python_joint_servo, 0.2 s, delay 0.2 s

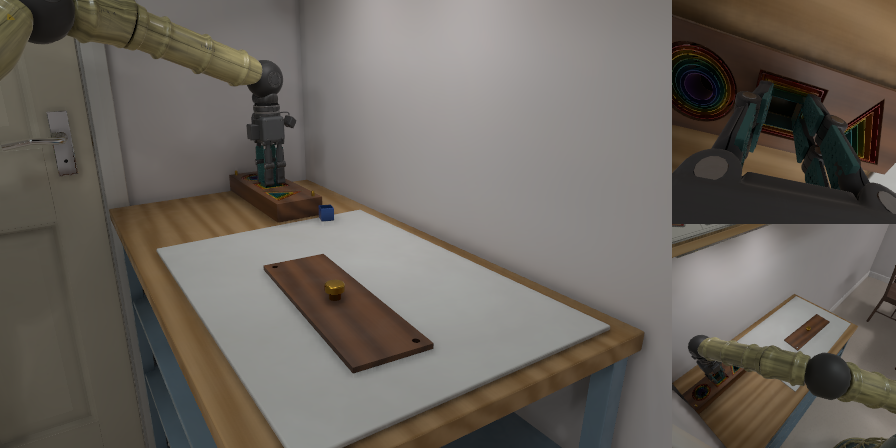R joints 126 -12 -26 64 29 -69 13, 948 -250 67, 0 0 -100, -51 -86 0, 35. Torso joints 454. Base. Camera -43 -1012 358, 82 48 -32, 50 -87 -2
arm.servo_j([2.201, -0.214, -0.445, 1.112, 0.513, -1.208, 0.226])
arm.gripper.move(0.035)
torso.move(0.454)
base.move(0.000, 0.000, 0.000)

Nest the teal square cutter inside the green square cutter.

arm.servo_j([2.198, -0.213, -0.445, 1.112, 0.513, -1.205, 0.226])
arm.gripper.move(0.032)
